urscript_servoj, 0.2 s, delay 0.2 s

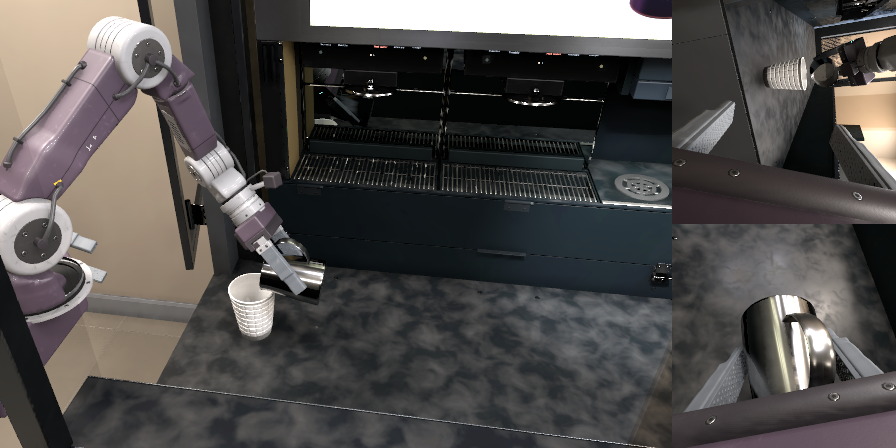R joints 29 44 117 -80 43 -57, 303 -520 160, -21 -65 -73, -94 -6 32, 82. L joints -8 71 119 98 76 59, 318 -102 136, -5 -97 -26, -36 -23 91, 110. Torso joints 810. Camera -543 -725 857, 82 14 -56, 16 -99 -1
servoj([0.5014, 0.7700, 2.0352, -1.3932, 0.7452, -0.9931]) # right
rq_move(65) # right
servoj([-0.1338, 1.2441, 2.0719, 1.7022, 1.3302, 1.0371]) # left
rq_move(0) # left
set_torso([0.810])

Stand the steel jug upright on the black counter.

servoj([0.7151, 0.6910, 1.8430, -0.7354, 0.6156, -1.8761]) # right
rq_move(88) # right
servoj([-0.1338, 1.2435, 2.0718, 1.7031, 1.3289, 1.0376]) # left
